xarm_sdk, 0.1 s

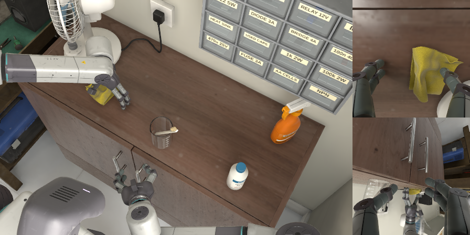R 406 111 826, 57 59 -57, -77 63 -13, 55, tips 0 -37 145, 12 36 146, -12 36 147. L 595 342 817, -1 -1 -100, 5 100 -1, 114, tips 0 68 144, 12 -63 147, -12 -63 147. Camera 118 -215 1950, 41 25 -88, 53 -85 1
right.set_servo_cartesian([406.2, 110.7, 826.3, -167.5, 54.2, -119.0])
right.set_gripper_position(373)
right.move_thumb(0.0, -36.7, 145.4)
right.move_index(11.5, 35.7, 146.5)
right.move_middle(-11.5, 35.8, 146.6)
left.set_servo_cartesian([595.0, 341.5, 816.6, -179.5, -0.3, 177.1])
left.set_gripper_position(767)
left.move_thumb(0.0, 68.2, 144.2)
left.move_index(11.5, -62.7, 146.8)
left.move_middle(-11.5, -62.7, 146.9)

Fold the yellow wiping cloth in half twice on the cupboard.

right.set_gripper_position(375)
right.move_thumb(0.0, -37.0, 145.5)
right.move_index(11.5, 36.3, 146.5)
right.move_middle(-11.5, 36.4, 146.5)
left.set_servo_cartesian([595.6, 338.4, 816.3, -179.4, -0.3, 177.0])
left.set_gripper_position(795)
left.move_thumb(0.0, 69.9, 144.3)
left.move_index(11.5, -67.6, 146.8)
left.move_middle(-11.5, -67.6, 146.9)
